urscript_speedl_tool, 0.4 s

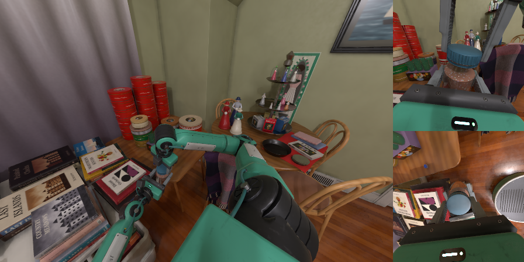R -153 457 432, -21 95 22, 79 29 -54, 56. L -161 516 456, 40 0 92, 88 27 -39, 65. Camera 722, 0 52 86, 100 0 0

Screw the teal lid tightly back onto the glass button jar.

speedl(in_tool([0.000, 0.000, 0.000, 0.00, 0.00, 0.00]), a=5) # right
rq_move(147) # right
speedl(in_tool([0.000, 0.001, -0.001, 0.00, 0.00, 0.00]), a=5) # left
rq_move(32) # left
